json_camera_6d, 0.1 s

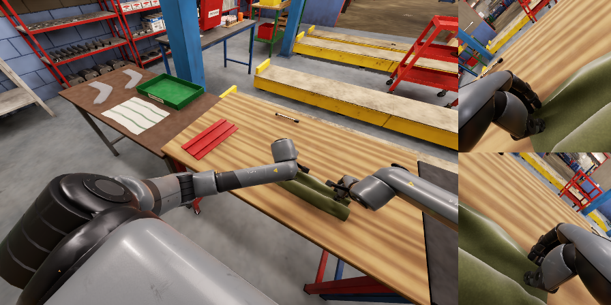R 425 163 657, 0 64 77, 59 -62 52, 18, tips 17 29 123, 25 64 125, 6 63 124, -14 63 121. L 255 61 744, 1 64 76, -59 62 -51, 18, tips 16 -29 124, 25 -64 125, 6 -64 124, -13 -41 67. Base. Camera 622, 0 -65 -76
{"right": {"position": [0.425, 0.163, 0.657], "rotation": [-0.804, -0.456, 0.382, 0.595, -0.615, 0.517], "gripper": 0.018, "thumb": [0.017, 0.029, 0.123], "index": [0.025, 0.064, 0.125], "middle": [0.006, 0.063, 0.124], "ring": [-0.014, 0.063, 0.121]}, "left": {"position": [0.255, 0.061, 0.744], "rotation": [0.805, 0.449, -0.388, -0.593, 0.619, -0.515], "gripper": 0.018, "thumb": [0.016, -0.029, 0.124], "index": [0.025, -0.064, 0.125], "middle": [0.006, -0.064, 0.124], "ring": [-0.013, -0.041, 0.067]}, "base": [0.000, 0.000, 0.000]}

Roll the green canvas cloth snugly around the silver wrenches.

{"right": {"position": [0.423, 0.171, 0.658], "rotation": [-0.804, -0.453, 0.385, 0.595, -0.608, 0.526], "gripper": 0.009, "thumb": [0.017, 0.033, 0.123], "index": [0.024, 0.058, 0.125], "middle": [0.006, 0.058, 0.124], "ring": [-0.014, 0.058, 0.121]}, "left": {"position": [0.251, 0.068, 0.747], "rotation": [0.805, 0.451, -0.385, -0.593, 0.613, -0.522], "gripper": 0.009, "thumb": [0.016, -0.033, 0.124], "index": [0.024, -0.058, 0.125], "middle": [0.006, -0.059, 0.124], "ring": [-0.013, -0.041, 0.067]}, "base": [0.000, 0.000, 0.000]}
